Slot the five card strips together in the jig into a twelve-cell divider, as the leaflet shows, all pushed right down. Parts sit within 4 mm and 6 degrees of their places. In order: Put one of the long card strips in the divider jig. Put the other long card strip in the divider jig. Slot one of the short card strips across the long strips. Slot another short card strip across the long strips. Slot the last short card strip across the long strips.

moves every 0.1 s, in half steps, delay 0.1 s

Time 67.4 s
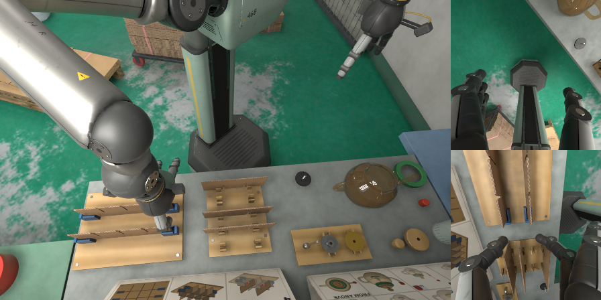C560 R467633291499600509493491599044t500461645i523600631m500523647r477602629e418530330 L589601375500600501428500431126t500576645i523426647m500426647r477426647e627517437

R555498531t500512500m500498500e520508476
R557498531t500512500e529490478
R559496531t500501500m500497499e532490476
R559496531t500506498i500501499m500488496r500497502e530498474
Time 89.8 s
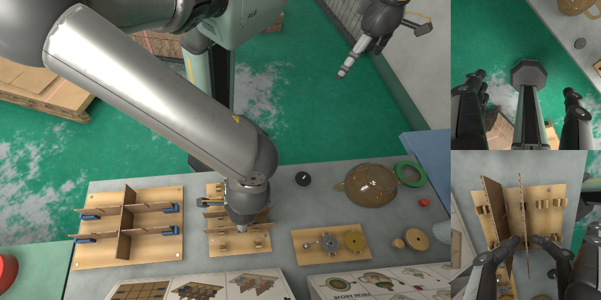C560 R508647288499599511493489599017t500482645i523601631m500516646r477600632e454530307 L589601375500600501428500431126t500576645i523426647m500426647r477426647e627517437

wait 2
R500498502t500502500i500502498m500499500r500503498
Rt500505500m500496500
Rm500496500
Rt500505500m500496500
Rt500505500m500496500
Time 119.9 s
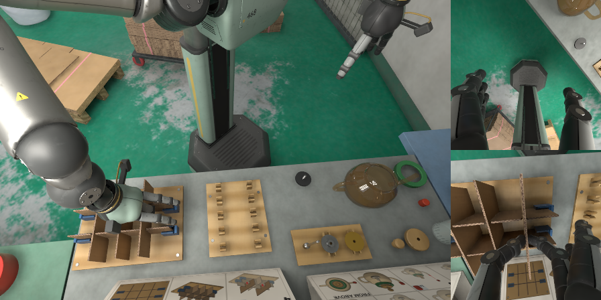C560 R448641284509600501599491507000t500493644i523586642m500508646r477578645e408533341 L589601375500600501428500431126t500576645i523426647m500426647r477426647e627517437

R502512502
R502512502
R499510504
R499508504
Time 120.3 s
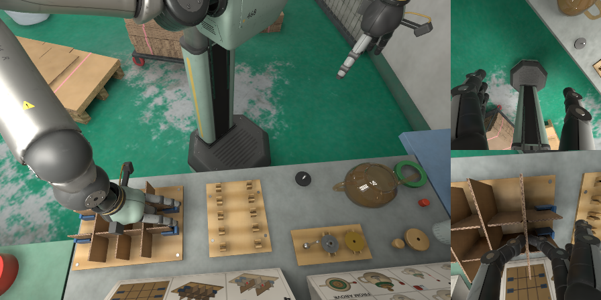C560 R448644284509600501599491507000t500493644i523586642m500508646r477578645e408535339 L589601375500600501428500431126t500576645i523426647m500426647r477426647e627517437

R500506502
R500506502
R500504502
R502502502
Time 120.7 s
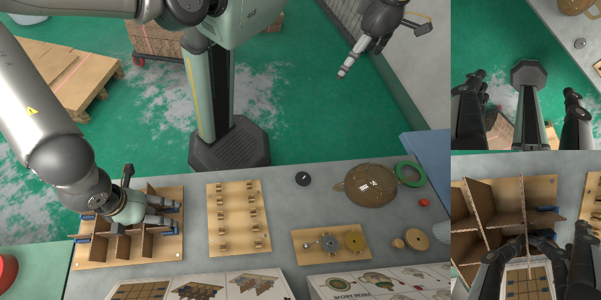C560 R448646284509600502599491507000t500493644i523586642m500508646r477578645e408536339 L589601375500600501428500431126t500576645i523426647m500426647r477426647e627517437

R502502502
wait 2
Rt500507497m500488495
Rt500499500m500499500
Rm500501500
Rt500499500
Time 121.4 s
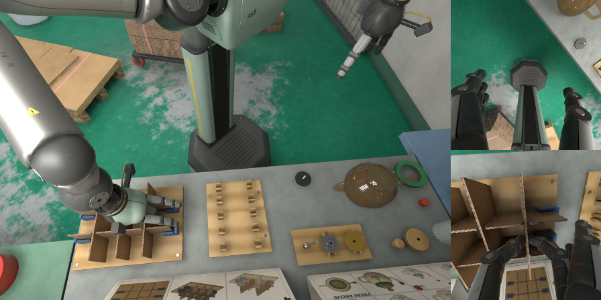C560 R448647285509600501599491507000t500492644i523586642m500509646r477578645e408536339 L589601375500600501428500431126t500576645i523426647m500426647r477426647e627517437

Rt500499500m500500499
Rt500499500m500501500
Rt500495500i500501499m500505500r500502499
Rt500490500i500508494m500508500r500513493
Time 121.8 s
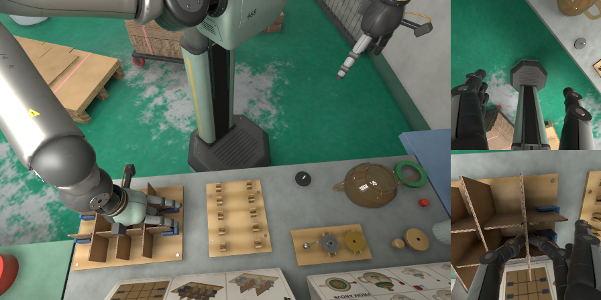C560 R448647284509600501599491507002t500491644i523586642m500510646r477578645e408536339 L588601375500600501428500431126t500576645i523426647m500426647r477426647e627517437

Rt500491500i500509494r500518489
Rt500494501i500511492m500503501r500518488
Ri500510492r500513491
Ri500505496r500508494
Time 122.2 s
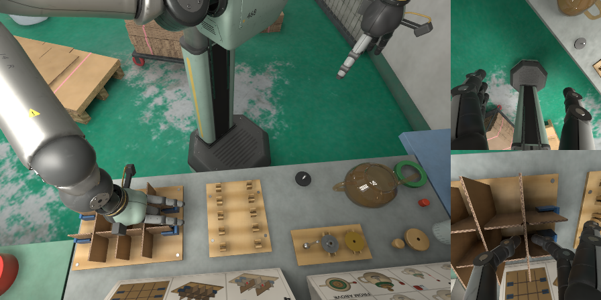C560 R448647284509600501599491507018t500482645i523597635m500517646r477596634e408536339 L589601375500600501428500431126t500576645i523426647m500426647r477426647e627517437

Rr500504496
Ri500504496
Rr500501499
Ri500503497r500502498
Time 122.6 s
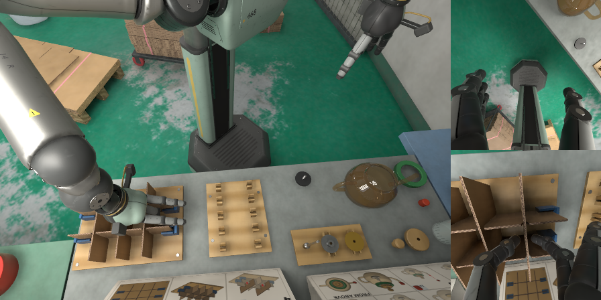C560 R448647284509600501599491507018t500481645i523600632m500517647r477599632e408536339 L589601375500600501428500431126t500576645i523426647m500426647r477426647e627517437

Ri500502498
Rr500504496
R500496502r500504496
R500494502
R500490502i500502498
R500488502
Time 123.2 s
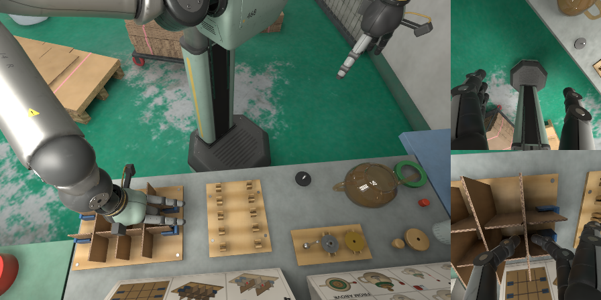C560 R448647284509600501599491507018t500481645i523598633m500517647r477599632e408536339 L589601375500600501428500431126t500576645i523426647m500426647r477426647e627517437

R500484502
R499482504t500497500m500503500
R499480504t500494500m500506500
R502480502t500491500m500509500
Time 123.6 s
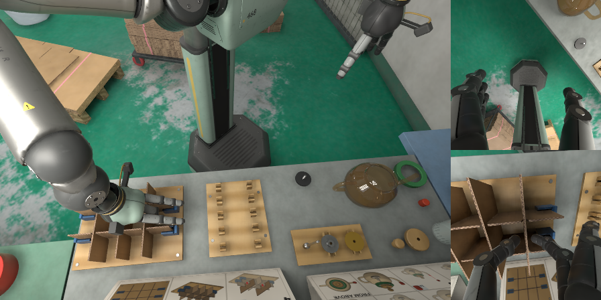C560 R448644284509600501599491507019t500481645i523596635m500517647r477599632e408535340 L589601375500600501428500431126t500576645i523426647m500426647r477426647e627517437

R502476502t500489500m500511500
R499474504t500488500m500512500
R499474504t500488500m500512500
R500472502t500487500m500512500
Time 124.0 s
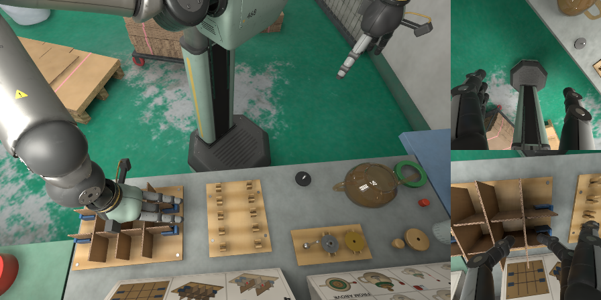C560 R448639284509600501599491507041t500470646i523596635m500529647r477599632e408533341 L589601375500600501428500431126t500576645i523426647m500426647r477426647e627517437

R500470502t500487500m500512500
R496470501t500487499m500512499
R493470503t500487499m500512499
R491468502t500487500m500512500
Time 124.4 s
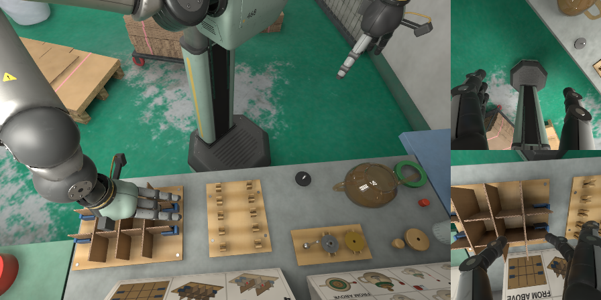C560 R447633284508600501599491507069t500456646i523596635m500543647r477599632e408530344 L589601375500600501428500431126t500576645i523426647m500426647r477426647e627517437

R487466501t500487500m500512500
R485466503t500487500m500512500
R483468502t500488500m500511500
R479468502t500488500m500511500
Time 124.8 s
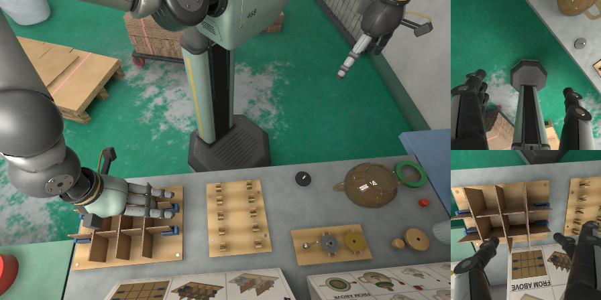C560 R445626284509600501599491507098t500442645i523596635m500557647r477599632e408527347 L589601375500600501428500431126t500576645i523426647m500426647r477426647e627517437

R475468501t500489500m500511500
R473470500t500492500m500510500
R471470502t500495500m500506500
R469470503t500495499m500502500
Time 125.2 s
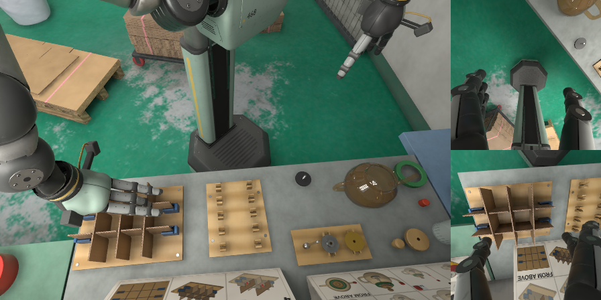C560 R439620284509600501599491507126t500429645i523596635m500572647r477599632e408523350 L589601375500600501428500431126t500576645i523426647m500426647r477426647e627517437

R467472501
R469474501
R467474501t500499500
R469474501
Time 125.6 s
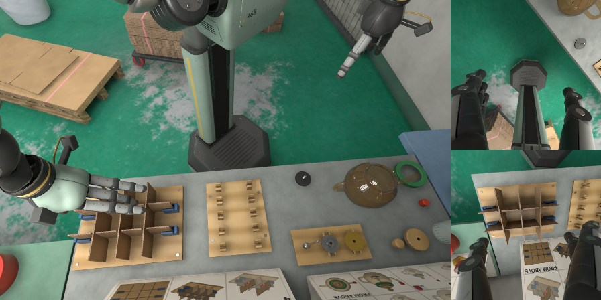C560 R432614284509600501599491507126t500424645i523596635m500574647r477599632e409520354 L588601375500600501428500431126t500576645i523426647m500426647r477426647e627517437

R469474501
R471476502
R475478501
R477482501
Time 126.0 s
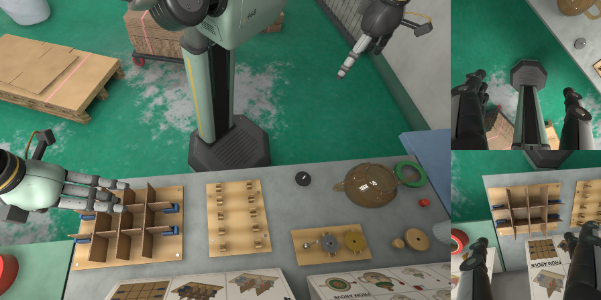C560 R426609283509600501599491507126t500424645i523596635m500574647r477599632e410517356 L589601375500600501428500431126t500576645i523426647m500426647r477426647e627517437

R477482501
R481482502
R483484502
R485488503
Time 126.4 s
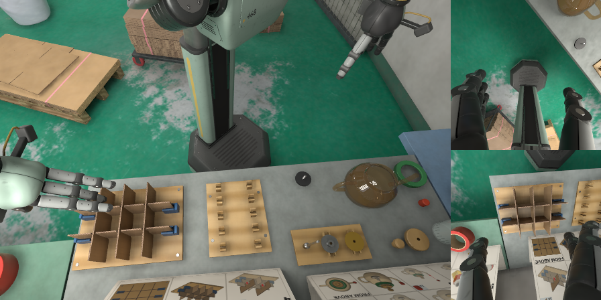C560 R421605283509600501599491507126t500424645i523596635m500574647r477599632e411515356 L588601375500600501428500431126t500576645i523426647m500426647r477426647e627517437

R487490501
R491492502
R495492503
R497494503
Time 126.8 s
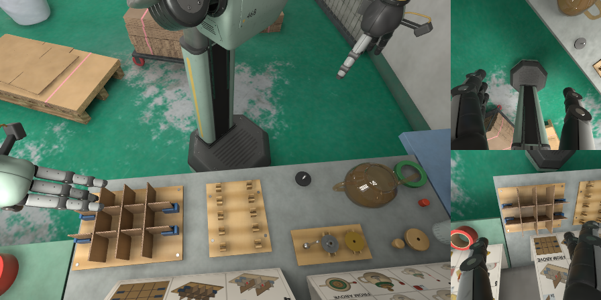C560 R418604283509600501599491507126t500424645i523596635m500574647r477599632e412514357 L589601375500600501428500431126t500576645i523426647m500426647r477426647e627517437

hold
hold
hold
hold
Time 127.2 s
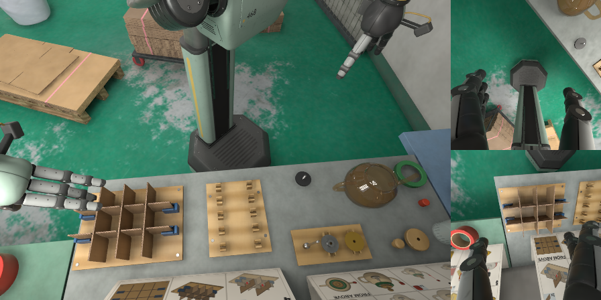C560 R418603283509600501599491507126t500424645i523596635m500574647r477599632e412514357 L589601375500600501428500431126t500576645i523426647m500426647r477426647e627517437

hold
hold
hold
hold
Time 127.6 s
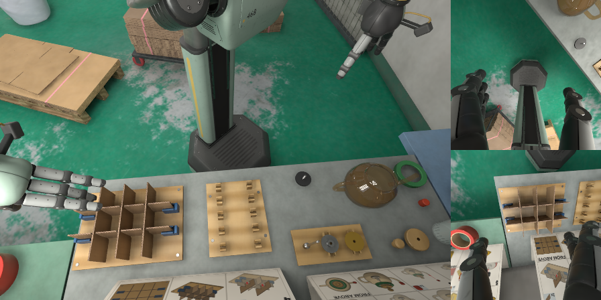C560 R418603283509600501599491507126t500424645i523596635m500574647r477599632e412514357 L589601375500600501428500431126t500576645i523426647m500426647r477426647e627517437

done
